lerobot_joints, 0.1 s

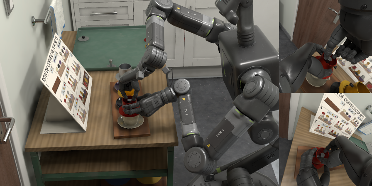R joints 125 9 -107 99 80 -90 116, 509 2 155, 0 0 -100, 89 -47 0, 8, tips 15 30 125, 15 64 125, 7 43 70, -10 40 62, -21 39 56. L joints 49 14 -65 125 -26 -103 136, 509 2 120, 76 -51 -41, -56 -83 0, 51, tips 15 -15 124, 24 -80 126, 7 -81 126, -10 -43 56, -22 -42 51. Torso joints 176. Base. Camera 564 1388 1099, -6 -83 -56, -100 8 -2
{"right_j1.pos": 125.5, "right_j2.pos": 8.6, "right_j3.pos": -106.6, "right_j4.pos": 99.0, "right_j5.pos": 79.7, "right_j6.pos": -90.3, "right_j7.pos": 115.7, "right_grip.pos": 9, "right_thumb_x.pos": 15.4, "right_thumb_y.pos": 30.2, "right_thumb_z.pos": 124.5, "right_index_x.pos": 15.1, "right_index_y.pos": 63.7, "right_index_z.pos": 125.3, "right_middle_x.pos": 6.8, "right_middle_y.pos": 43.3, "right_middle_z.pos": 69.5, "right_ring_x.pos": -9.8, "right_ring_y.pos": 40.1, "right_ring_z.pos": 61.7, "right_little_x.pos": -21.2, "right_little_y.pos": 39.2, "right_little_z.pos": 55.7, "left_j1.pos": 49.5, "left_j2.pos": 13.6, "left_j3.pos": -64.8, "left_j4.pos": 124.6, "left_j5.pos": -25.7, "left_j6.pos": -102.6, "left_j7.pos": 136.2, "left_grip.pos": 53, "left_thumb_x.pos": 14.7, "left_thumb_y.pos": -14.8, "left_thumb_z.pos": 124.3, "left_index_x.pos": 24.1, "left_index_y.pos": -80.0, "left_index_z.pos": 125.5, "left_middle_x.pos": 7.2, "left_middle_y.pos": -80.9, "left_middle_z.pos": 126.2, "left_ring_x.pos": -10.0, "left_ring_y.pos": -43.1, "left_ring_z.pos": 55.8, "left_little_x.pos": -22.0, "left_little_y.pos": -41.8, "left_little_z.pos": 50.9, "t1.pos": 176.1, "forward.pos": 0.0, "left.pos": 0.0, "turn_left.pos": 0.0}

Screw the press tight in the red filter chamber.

{"right_j1.pos": 123.6, "right_j2.pos": 18.9, "right_j3.pos": -104.6, "right_j4.pos": 107.1, "right_j5.pos": 72.1, "right_j6.pos": -74.6, "right_j7.pos": 89.7, "right_grip.pos": 9, "right_thumb_x.pos": 15.2, "right_thumb_y.pos": 30.4, "right_thumb_z.pos": 124.5, "right_index_x.pos": 14.6, "right_index_y.pos": 63.4, "right_index_z.pos": 125.1, "right_middle_x.pos": 5.7, "right_middle_y.pos": 43.5, "right_middle_z.pos": 73.3, "right_ring_x.pos": -9.8, "right_ring_y.pos": 40.1, "right_ring_z.pos": 63.7, "right_little_x.pos": -21.2, "right_little_y.pos": 39.1, "right_little_z.pos": 57.4, "left_j1.pos": 49.4, "left_j2.pos": 13.7, "left_j3.pos": -64.8, "left_j4.pos": 124.6, "left_j5.pos": -25.8, "left_j6.pos": -102.5, "left_j7.pos": 136.3, "left_grip.pos": 37, "left_thumb_x.pos": 16.3, "left_thumb_y.pos": -44.8, "left_thumb_z.pos": 117.4, "left_index_x.pos": 22.8, "left_index_y.pos": -65.2, "left_index_z.pos": 123.5, "left_middle_x.pos": 6.9, "left_middle_y.pos": -67.5, "left_middle_z.pos": 123.3, "left_ring_x.pos": -10.4, "left_ring_y.pos": -42.5, "left_ring_z.pos": 55.8, "left_little_x.pos": -21.6, "left_little_y.pos": -41.8, "left_little_z.pos": 50.9, "t1.pos": 176.1, "forward.pos": 0.0, "left.pos": -0.2, "turn_left.pos": 0.0}
